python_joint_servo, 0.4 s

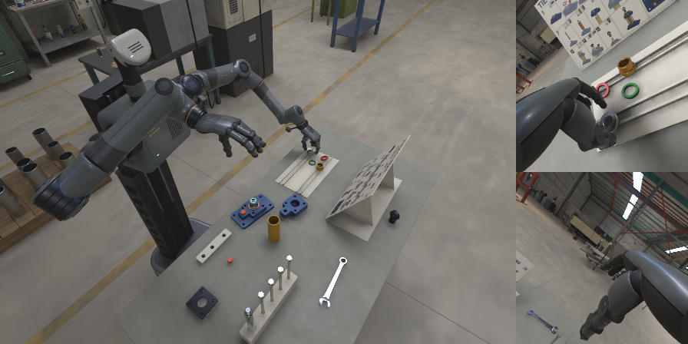R joints 88 80 -44 120 -118 81 -118, 539 -118 1332, 50 1 -86, 86 0 50, 96, tips 17 -13 122, 29 106 123, 6 107 125, -18 107 121. L joints 40 84 -92 73 15 8 84, 549 544 813, 4 0 -100, -100 5 -4, 30, tips 17 -15 124, 26 -78 125, 6 -44 75, -13 -40 67. Torso joints 704. Base. Camera 863 -628 1839, -35 62 -70, 90 44 -6
right.servo_j([1.541, 1.397, -0.767, 2.102, -2.056, 1.411, -2.061])
right.gripper.move(0.096)
right.move_thumb(0.017, -0.013, 0.122)
right.move_index(0.029, 0.106, 0.123)
right.move_middle(0.006, 0.107, 0.125)
right.move_ring(-0.018, 0.107, 0.121)
left.servo_j([0.706, 1.459, -1.599, 1.282, 0.256, 0.145, 1.472])
left.gripper.move(0.030)
left.move_thumb(0.017, -0.015, 0.124)
left.move_index(0.026, -0.078, 0.125)
left.move_middle(0.006, -0.044, 0.075)
left.move_ring(-0.013, -0.040, 0.067)
torso.move(0.704)
base.move(0.000, 0.000, 0.000)

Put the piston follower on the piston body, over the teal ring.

left.servo_j([0.687, 1.445, -1.581, 1.268, 0.262, 0.143, 1.460])
left.gripper.move(0.024)
left.move_thumb(0.017, -0.022, 0.124)
left.move_index(0.025, -0.073, 0.125)
